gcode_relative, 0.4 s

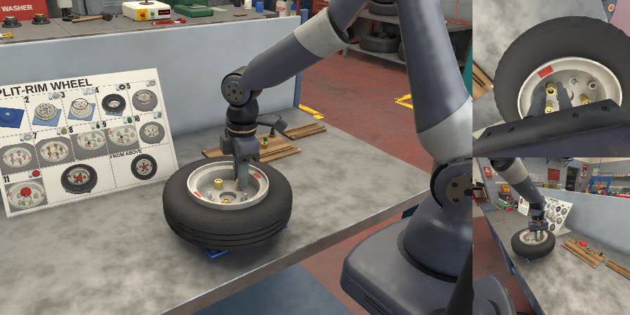R 438 215 89, 0 0 -100, -96 28 0, 23. Base. Camera -202 661 573, 73 -49 -48, -55 -83 2

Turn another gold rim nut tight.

G91 G1 X0.5 Y0.7 Z-0.4 A-0.1 B0.0 C51.4 S23.3
